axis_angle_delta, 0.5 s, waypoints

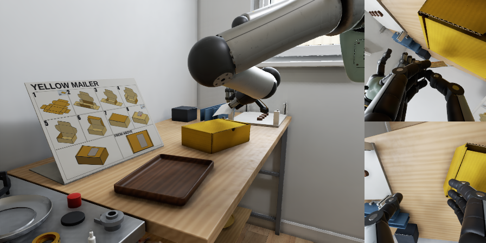R 576 -99 1011, 3 -15 -99, -20 97 -15, 92, tips 0 -56 145, 23 54 147, 0 54 146, -23 54 147. L 503 39 1008, 79 -45 -42, 24 85 -47, 0, tips 0 8 145, 23 2 145, 0 -5 147, -23 -1 146. Base. Camera -53 911 1138, 68 -70 -20, -72 -70 -1

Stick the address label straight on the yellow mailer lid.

right position: 0.0 -0.1 0.1; rotation: -0.02 -0.99 0.17 0.2; thumb: 0.0 0.0 0.0; index: 0.0 0.0 0.0; middle: 0.0 0.0 0.0; ring: 0.0 0.0 0.0
left position: 0.0 0.0 0.0; rotation: -0.71 -0.69 0.14 0.1; thumb: 0.0 -0.7 -0.3; index: 0.0 -0.1 0.1; middle: 0.0 1.2 -0.5; ring: 0.0 0.2 -0.1
base: 0.0 0.0 0.0
